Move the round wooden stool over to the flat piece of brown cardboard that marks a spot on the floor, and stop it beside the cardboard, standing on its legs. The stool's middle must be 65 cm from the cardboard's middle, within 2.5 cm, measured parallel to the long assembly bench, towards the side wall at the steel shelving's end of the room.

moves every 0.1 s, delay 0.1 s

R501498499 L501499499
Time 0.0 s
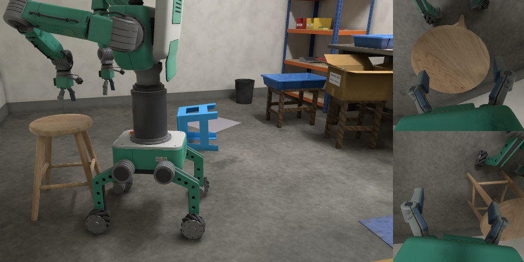C518 R375596708499600500492500400116e377456711 L346590623500600500490500401116e348492553

R498499497497500501500 L499499497503499500500
R494500494493501502500 L498501492507499501500
R489502491489502503500 L496502487512498502500
R486504489485503504500 L495503483516497502500
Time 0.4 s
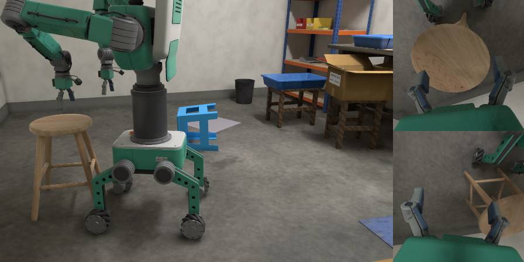C518 R372596705497600491491491401116e380458719 L345591620499600509491509401116e347492546

R485505488483503505500 L494503482518497501500
R484505488482503505500 L495504481519497501500
R484506488482503505500 L495505481519497502500
R484508487482503505500 L495505481519497502500
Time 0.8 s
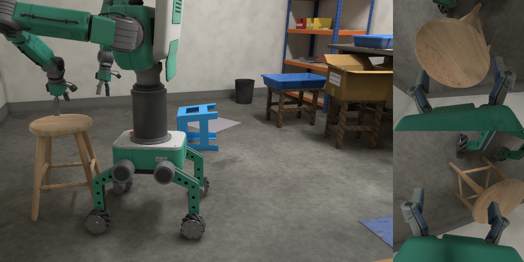C518 R366599701491595469488469406116e385465736 L343593613496595532495532405116e347495531

R485509487482504505500 L496506482519497501500
R485508488482504505500 L496507482519497501500
R486508488481504505500 L496508482518496502500
R486509489481503505500 L496508483518496502500
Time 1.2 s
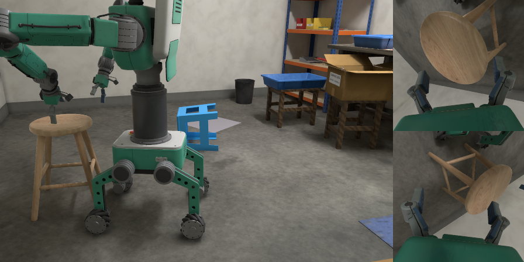C518 R360603696483583447487445418116e394481754 L341597605492583556498556417116e351505510

R487510489482503505500 L496509484519497502500
R486510490482503506500 L496510485519497502500
R486510490482504506500 L496511485519497502500
R486509491482504505500 L496511485519497502500
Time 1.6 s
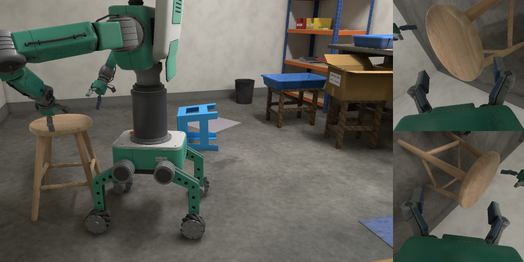C518 R354608691475565428488424436116e402502765 L339602598487565575499575434116e361520492

R487509490482504505500 L495513485519496502500
R486510490482504505500 L496515487519496502500
R487511489482503505500 L497516489519497502500
R487511489481503505500 L497516490519497502500
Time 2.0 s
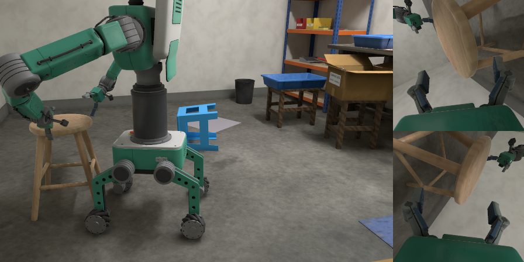C518 R348613688468543416491410457116e406520767 L337609593481543589500590457116e372536483

R488511488481504505500 L498516491519496502500e514531504
R488511489482504505500 L499517493519496502500
R489510489483504505500 L499516494517497502500
R490509491485503504500 L499514495515497501500
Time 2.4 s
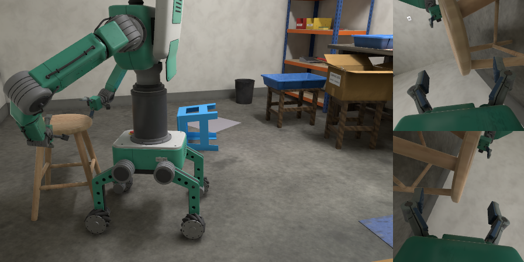C518 R342618684462518409496402483116e403536761 L337617589476517596499598482116e378549484

R492506492488503503500 L500510497512497501500
R494503494491502503500 L500509498509498501500
R497502495495502502500 L500505499506499501500
R499500498498501501500
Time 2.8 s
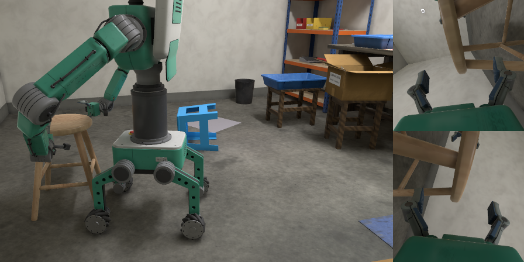C518 R339621681458500409500400500116e401549753 L336623588473501596497600498116e381559489

R500499499
hold
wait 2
L501498499
R500497499 L501497499
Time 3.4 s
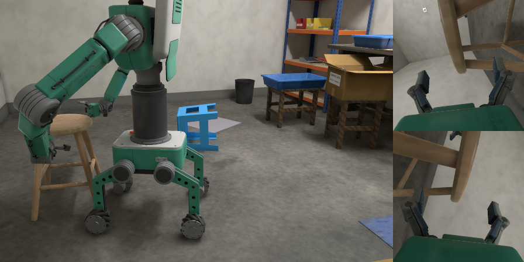C518 R339621681458500409500400500116e400549753 L336623588473500596497600499116e381559489

hold
R501497499
hold
hold
R494499488500500500488 L497499513501500500488
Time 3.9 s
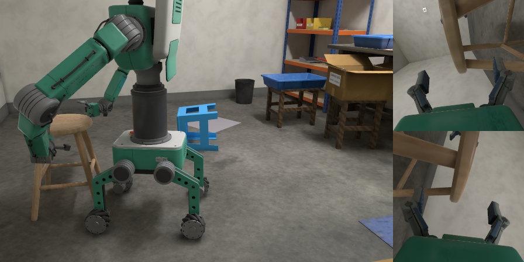C518 R339621681458500409500400500116e401549753 L336623588473500596497600499116e381559489

R488500475500500500471 L493499526501500500471
R484500465 L490499537
R483500464500500500460 L489499538500500500460
R487500471500500500460 L491498531500499500460
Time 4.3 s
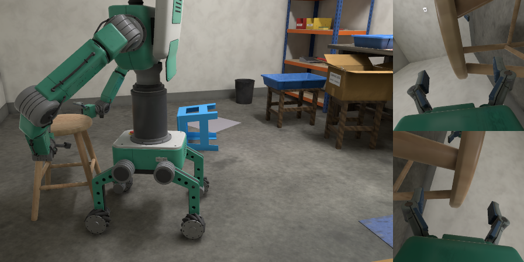C518 R335621672458500409500400500116e397551749 L334623597473499596497600500116e378562495

R491500481500500500464 L494499520500499500468
R496499492 L498499508
hold
L500498499
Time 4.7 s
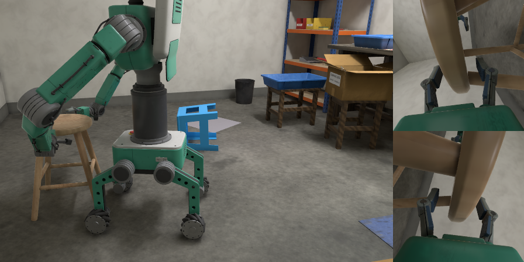C518 R331622663459499409500400501076e393554744 L331623607473499596497600500069e376565502

R501498500501500500460 L500499500500500500460
R501498499501500500460 L500499500500500500460
R501498499500500500460 L501498499500500500460
R500499500500500500468 L501498499500500500468
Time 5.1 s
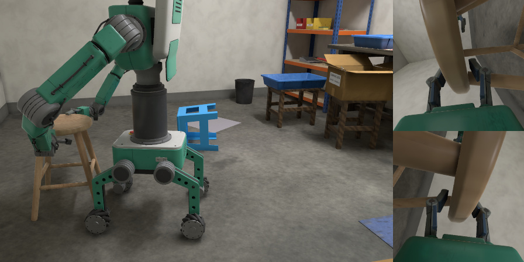C518 R331621663459500409500400500032e393553744 L330623607473499596497600500032e376565503

hold
hold
hold
hold
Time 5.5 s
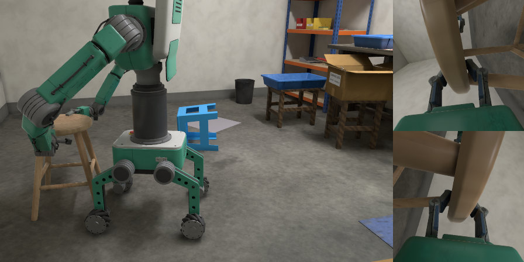C518 R331621663459500409500400500032e393553744 L330623607473499596497600500032e376565502

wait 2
R499492499 L500491498
R497484498 L497483497
R487472494 L488470493
R476463491 L477460489
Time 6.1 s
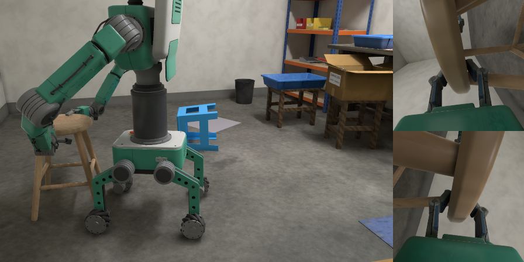C518 R330621663459501409499400499032e393552745 L330622607473501596498600499032e376564501

R465465487 L467460484
R462471485 L463468482
R467479486 L467477483
R475484490 L475484488
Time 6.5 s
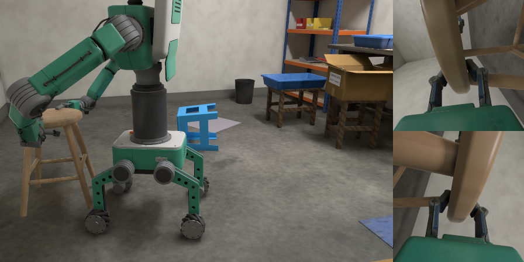C518 R318611657459501409498400500032e387547742 L319612601473502596499600498032e371554497

R487489496 L486488493
hold
R499491501
hold
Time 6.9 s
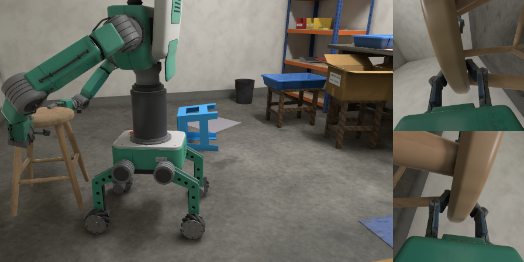C518 R312609654459501409499400499032e383547738 L312610598473501596498600498032e368552499

hold
B499500502
B498501506
B497501510
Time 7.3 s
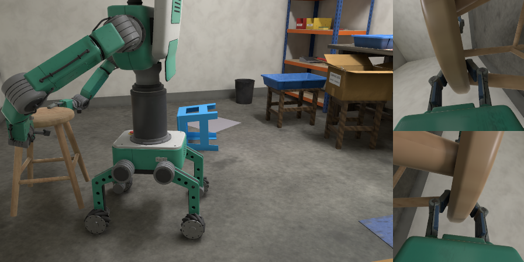C518 R312609654459501409499400499032e383547738 L312610598473501596498600498032e369552498

R499490501 B496502514
B495502519
B494503524
B493503528
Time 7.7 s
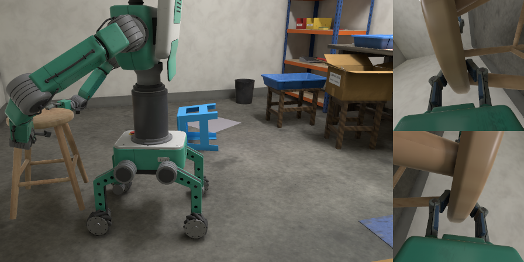C518 R312609646464501407499400499032e378547733 L315610591468501595498600498032e378552493

B491503531
B490504535
B489504540
R499491501 B488505544
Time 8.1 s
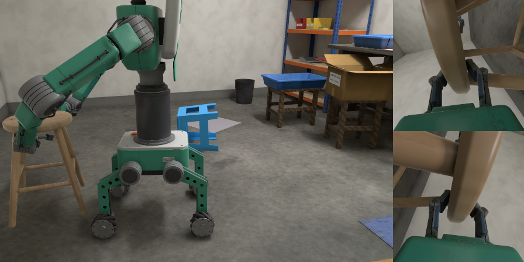C518 R313609632473501404499400499032e370547724 L322610576459501591498600498032e394552485

B487505547
B486505551
B484505555
B483506558
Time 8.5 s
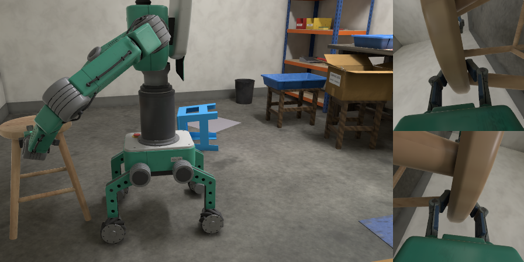C518 R317609613485501401499400499032e363547713 L332610559449501586499600498032e412552478

B483507561
B482507565
B481507568
B480507571
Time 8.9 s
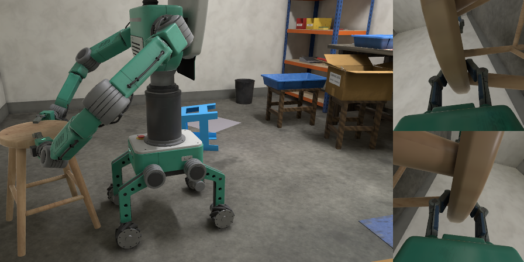C518 R326609587502501400499400499032e354547694 L350610537434501575499600497032e444552471

B480507573
B479507576
L500489499501500502500 B478507578
B477508581
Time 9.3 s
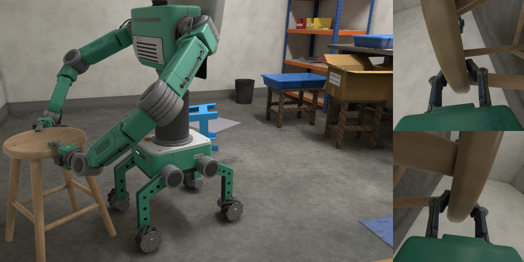C518 R342609559524501403499400499032e347547669 L377610515420501560500600497032e482552470

B477508582
B476508584
B476508586
B475508588
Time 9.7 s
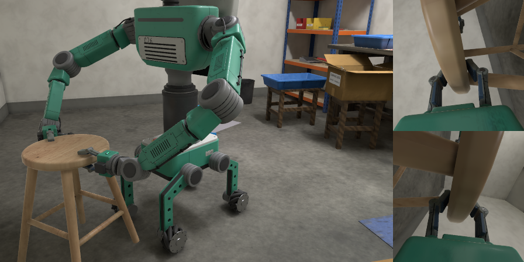C518 R368609532546501411500400499032e347547640 L412610497408501539500600497032e525552479

B475508589
B475508589
B475508589
B474508590
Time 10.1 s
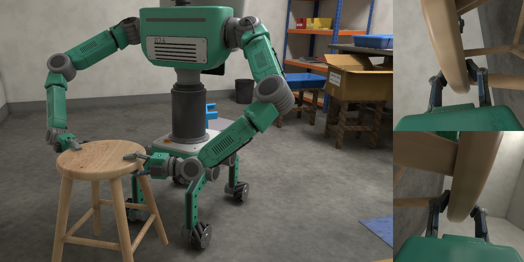C518 R406609509570501428500400499032e356547602 L458610488401501511501600497032e576552507

B474509591
B474509592
B475509591
B475508590
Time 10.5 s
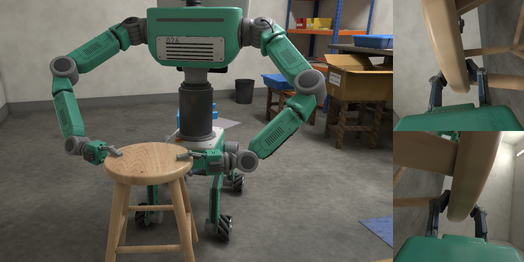C518 R441609499584501446501400499032e368547581 L496610491401501487502600497032e603552532

B475508590
B475508589
B475508588
B475508587
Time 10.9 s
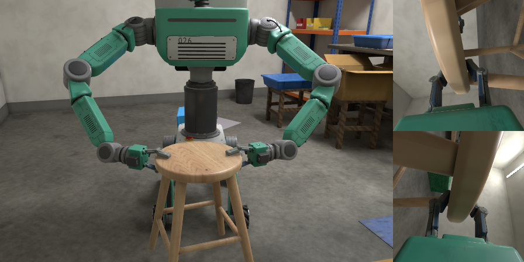C518 R482609497595501470501400499032e390547558 L537610504408501462502600498032e629552572

B475508587
B476508585
B477508583
B477508581
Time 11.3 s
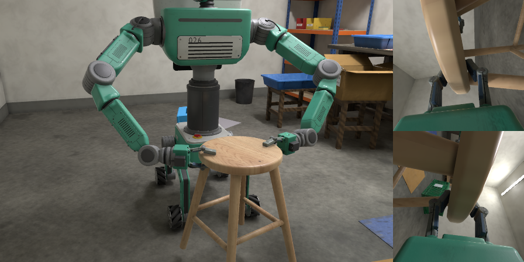C518 R524609508600501498501400499032e422547539 L575610530422501438503600499032e646552626

B478507578
B479507576
B480507574
B480507571
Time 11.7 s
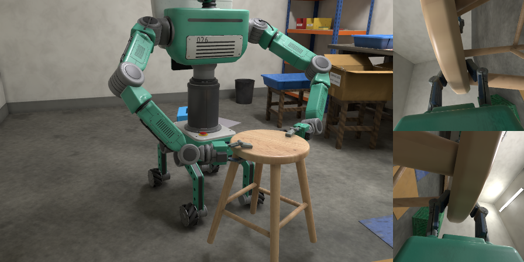C518 R552609522598501518501400500032e442547533 L597610554436501423503600499032e648552657

B481507568
B481507565
B482506562
B484505559
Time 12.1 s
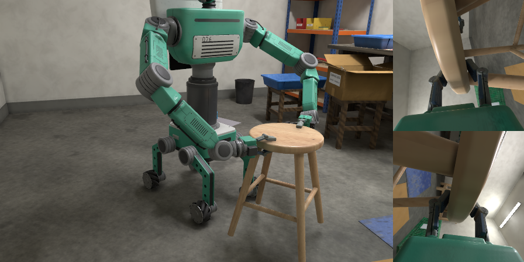C518 R576609542593501537501400500032e466547531 L614610583453501412503600500032e643552693

B485505556
B486505552
L501489500 B486505548
B487505544
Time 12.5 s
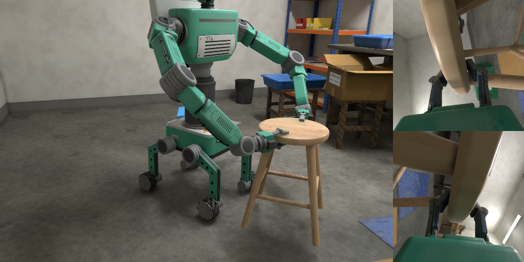C518 R594609564584501554501400500032e490547533 L624610610469501405503600501032e631552727

B489505541
B490504537
B491503532
B492503528
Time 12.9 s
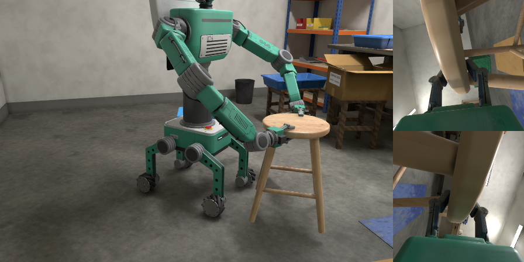C518 R603609579578501563502400500032e503547536 L628610629481501402503600501032e621552745

B494503524
B495502520
B496502516
B497501511
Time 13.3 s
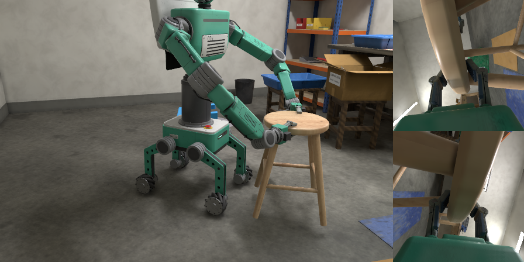C518 R607609588573501568502400500032e510547539 L629610640487501401503600501032e616552754

B498501507
hold
hold
hold
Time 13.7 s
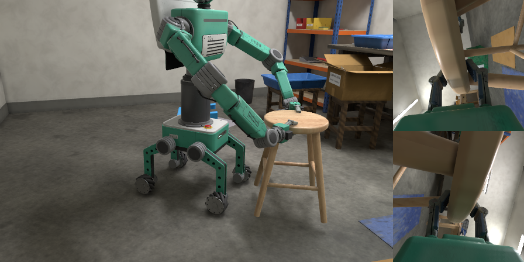C518 R608609591572501569501400500032e511547539 L629610643489501401503600501032e614552756

R506490498 L507489500
R513491497 L514490500
R521495496 L521494499
R523500495 L523500498
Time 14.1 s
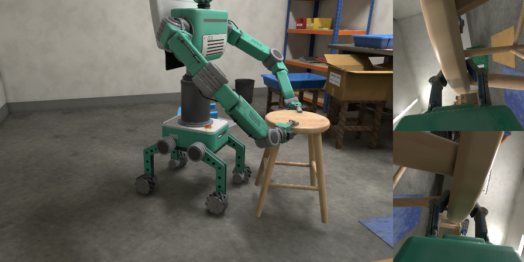C518 R611609591572501569502400500032e513547540 L631610643489501401503600501032e615551755

R520507496 L521507499
R515512497 L516512499
R508511498 L510511500
R504506499 L505506500
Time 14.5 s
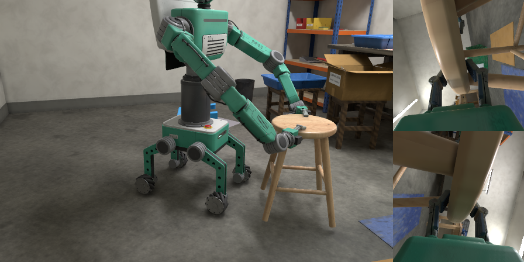C518 R619616590572501570501400500032e521553549 L639617642488501401503600500032e614555747

R502503499 L503503500
R501503498 L502502500
R501499499 L501499500
R499497498
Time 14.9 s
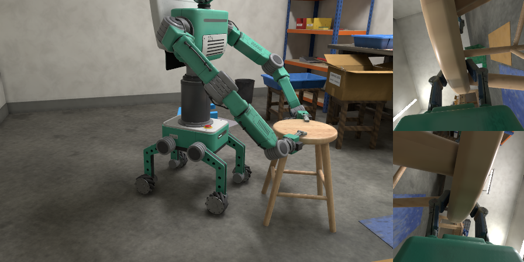C518 R620621590572501569501400500032e523557554 L641622642488501401503600500032e612558742

hold
hold
R499496501500500500500 L499495500500500500500
hold
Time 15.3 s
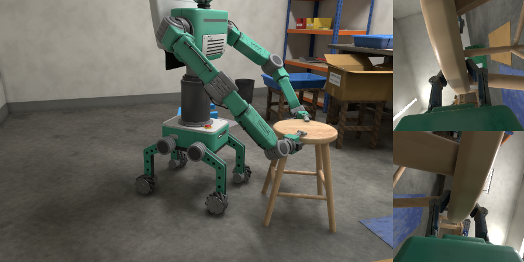C518 R620621590572501569501400500032e523558555 L641622642489501401503600500032e612558742

L499495500
hold
R498498499500500500540 L499497499499500500540
R498498499500500500540 L499497499499500500540
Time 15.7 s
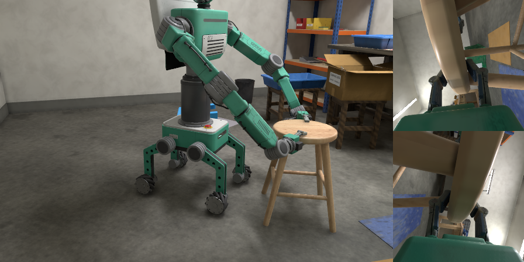C518 R620621591572501569501400501032e523558555 L641623643489501401503600500032e612558743

R498498499500500500540 L499497499500500500540
R498498498501500500540 L499497498500500500540
R498498498501500500540 L499497498500500500540
R499499499500500500540 L498501500501500500540
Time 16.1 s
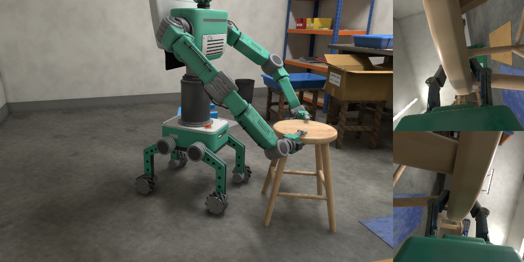C518 R620621590572501569501400500050e523558555 L641622642489500401503600500060e612558742

R499498501500500500540 L499500501500500500540
R499498501500500500540 L499499501500500500540
R499498500500500500540 L499499501500500500522
R499498500500500500540
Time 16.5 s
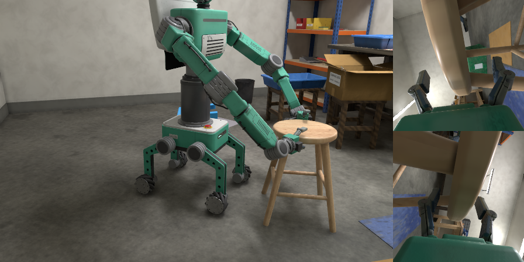C518 R620621590572501569501400500079e523558555 L641622642488500401503600500116e612559742

R499498501500500500527
hold
hold
hold
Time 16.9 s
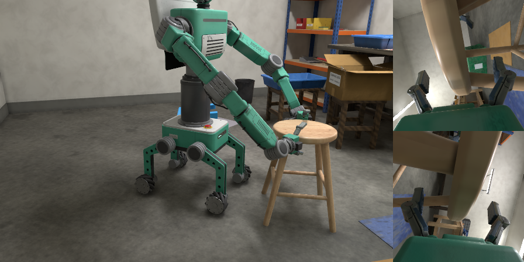C518 R620621590572501569501400500116e523558555 L641622642489500401503600500116e612559742

hold
R493498492500500499500 L500498509499499500500
R483499482 L501499521
R472499471500501499500 L503499536
R465498468 L505498546
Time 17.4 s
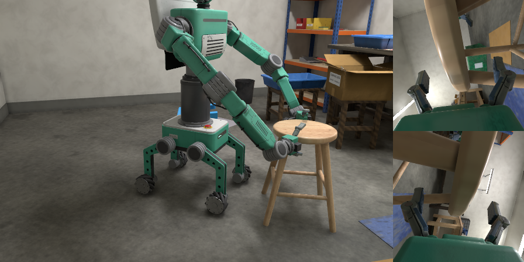C518 R615621585572500569500400500116e519557550 L641623648490500401503600499116e612558748

R465498468 L505498547
R470498473 L504498541
R478499481 L503498529
R486500488 L501498518
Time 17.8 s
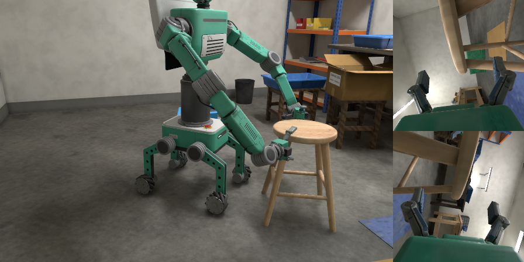C518 R604621574573500568500400500116e511555544 L643623664490500401503600499116e612555758

R493499494 L500498508
L500499503
hold
hold
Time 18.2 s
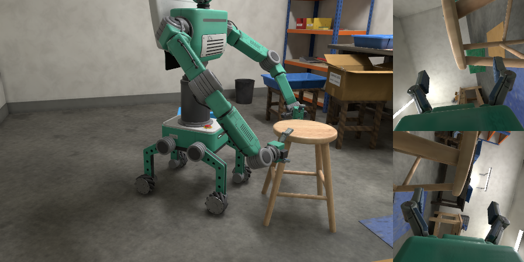C518 R600622570573500569500400500116e509554542 L643623669489499401503600499116e612555760

hold
hold
hold
hold
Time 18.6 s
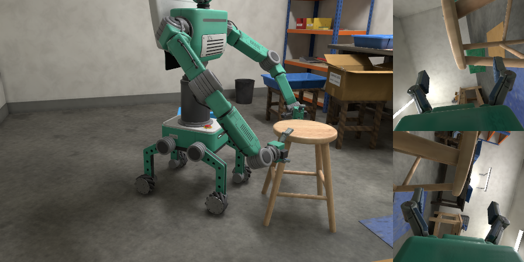C518 R600622570573500569500400500116e509554542 L643623669489499401503600499116e612555760

hold
hold
hold
hold
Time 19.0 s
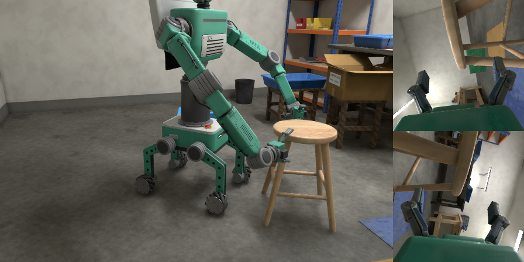C518 R600622570573500569500400500116e509554542 L643623669489499401503600499116e612555760

done
